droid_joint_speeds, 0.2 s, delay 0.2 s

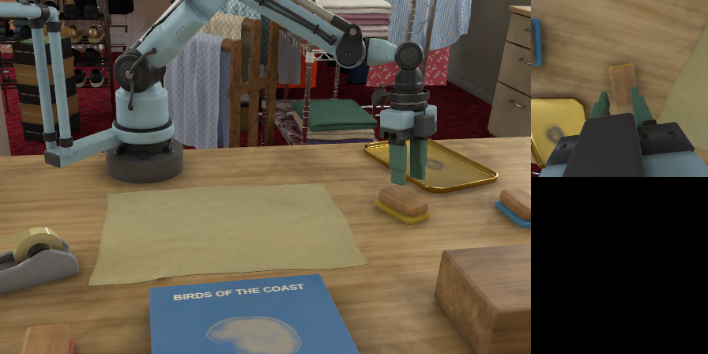R joints -20 44 115 -7 82 42, 507 156 72, 16 -7 -98, -36 -93 0, 40. Camera 808 -797 495, -49 77 -41, 83 55 4

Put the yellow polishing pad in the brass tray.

[0.00, 0.01, 0.01, 0.00, 0.00, 0.01, 0.06]
